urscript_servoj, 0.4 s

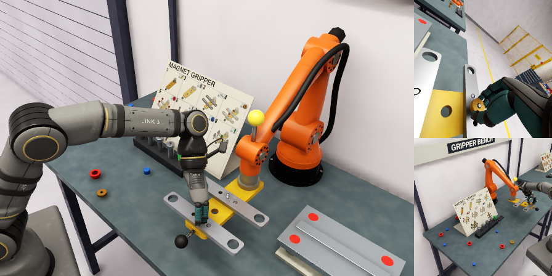R joints 18 25 15 86 -41 87 120, 466 -150 171, 0 0 -100, -42 -91 0, 20, tips 12 22 104, 17 56 105, 3 54 105. Torso joints 553. Base. Camera 204 -597 782, 42 68 -60, 86 -52 1
servoj([0.3175, 0.4409, 0.2675, 1.5028, -0.7073, 1.5105, 2.0999])
rq_move(191)
set_thumb([0.012, 0.022, 0.104])
set_index([0.017, 0.056, 0.105])
set_middle([0.003, 0.054, 0.105])
set_torso([0.553])
set_base([0.000, 0.000, 0.0000])

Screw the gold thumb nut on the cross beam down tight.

servoj([0.3002, 0.4853, 0.2533, 1.4398, -0.6885, 1.5770, 2.1615])
rq_move(187)
set_thumb([0.012, 0.021, 0.104])
set_index([0.017, 0.058, 0.106])
set_middle([0.003, 0.055, 0.105])
